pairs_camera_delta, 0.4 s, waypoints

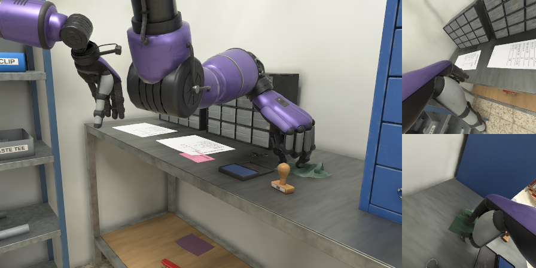R 299 86 1018, 9 93 37, 75 18 -64, 14, tips 27 53 218, 27 110 218, 11 76 128, -17 71 114, -37 69 103. L -350 -63 1175, -1 98 22, -11 21 -97, 168, tips 26 19 216, 37 -182 218, 7 -183 219, -22 -184 213, -49 -181 180. Camera 1207, 1 -98 -22

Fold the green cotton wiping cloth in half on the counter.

R: position x=-1 y=+5 z=+1 rotation rx=+0.1 ry=-0.1 rz=+0.5 grip=-14 thumb thumb_x=+1 thumb_y=+12 thumb_z=-3 index index_x=+1 index_y=-10 index_z=-2 middle middle_x=+0 middle_y=+0 middle_z=-10 ring ring_x=+0 ring_y=+1 ring_z=-9 little little_x=+1 little_y=+1 little_z=-7 | L: position x=+1 y=+1 z=+0
